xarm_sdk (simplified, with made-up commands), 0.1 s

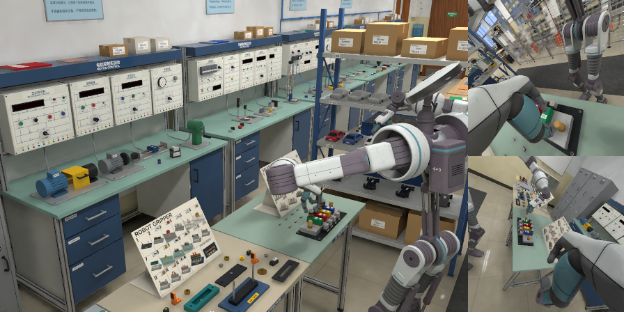R 597 -401 384, 0 0 -100, 17 99 0, 22, tips 24 29 133, 25 88 135, 9 54 92. L 446 252 140, -1 1 -100, 36 93 1, 19, tips 21 -30 153, 23 -85 155, 9 -55 93. Base. Camera -1105 1653 1169, 81 -49 -34, -52 -86 0
right.set_servo_cartesian([597.5, -400.8, 384.1, 179.8, 0.1, 170.2])
right.set_gripper_position(154)
right.move_thumb(24.5, 29.1, 132.9)
right.move_index(25.1, 87.6, 134.6)
right.move_middle(8.7, 54.5, 92.5)
left.set_servo_cartesian([445.7, 252.0, 140.1, 179.6, -0.6, 159.1])
left.set_gripper_position(135)
left.move_thumb(21.4, -30.4, 153.3)
left.move_index(22.6, -84.9, 154.9)
left.move_middle(9.0, -54.6, 93.0)
base.move(0.0, 0.0, 0.0)

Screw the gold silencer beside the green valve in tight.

right.set_servo_cartesian([597.3, -400.9, 384.2, 179.8, 0.1, 170.2])
right.set_gripper_position(157)
right.move_thumb(24.5, 29.0, 132.8)
right.move_index(25.0, 87.6, 134.5)
right.move_middle(8.7, 53.8, 92.2)
left.set_servo_cartesian([445.7, 251.8, 140.1, 179.6, -0.7, 159.1])
left.set_gripper_position(154)
left.move_thumb(21.4, -28.4, 154.3)
left.move_index(22.6, -88.9, 155.9)
left.move_middle(8.0, -54.6, 95.0)
base.move(0.1, -0.1, 0.0)
